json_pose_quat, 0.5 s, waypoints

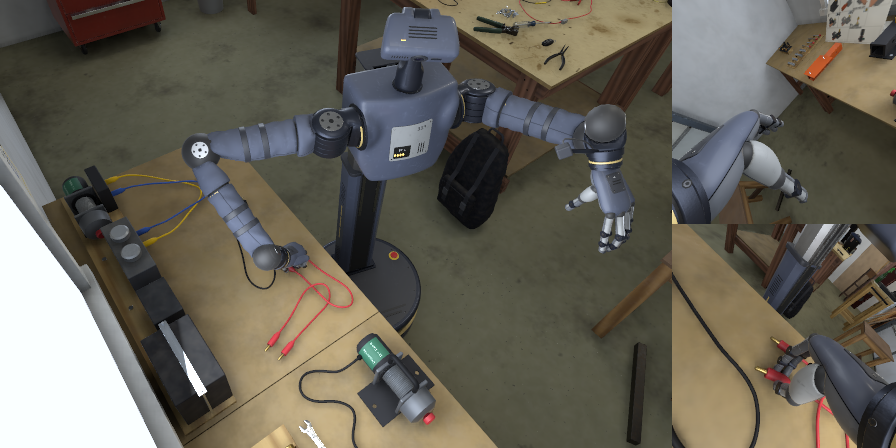R 196 -384 17, -5 -3 -100, -48 88 0, 11, tips 14 32 124, 25 57 125, 6 59 125, -10 40 60, -21 40 55. L 586 170 461, 0 0 -100, -100 0 0, 96, tips 15 12 123, 21 -106 124, 4 -106 125, -13 -107 122, -28 -104 102. Base. Camera 962 -593 1248, -56 26 -79, 36 93 5
{"right": {"position": [0.196, -0.384, 0.017], "rotation": [0.029, 0.249, -0.968, 0.007], "gripper": 0.011, "thumb": [0.014, 0.032, 0.124], "index": [0.025, 0.057, 0.125], "middle": [0.006, 0.059, 0.125], "ring": [-0.010, 0.040, 0.060], "little": [-0.021, 0.040, 0.055]}, "left": {"position": [0.586, 0.170, 0.461], "rotation": [0.000, 0.707, -0.707, 0.000], "gripper": 0.096, "thumb": [0.015, 0.012, 0.123], "index": [0.021, -0.106, 0.124], "middle": [0.004, -0.106, 0.125], "ring": [-0.013, -0.107, 0.122], "little": [-0.028, -0.104, 0.102]}, "base": [0.000, 0.000, 0.000]}

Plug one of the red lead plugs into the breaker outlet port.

{"right": {"position": [0.188, -0.390, 0.035], "rotation": [0.029, 0.257, -0.966, 0.007], "gripper": 0.000, "thumb": [0.017, 0.048, 0.119], "index": [0.023, 0.048, 0.122], "middle": [0.006, 0.054, 0.122], "ring": [-0.010, 0.041, 0.057], "little": [-0.021, 0.040, 0.053]}}
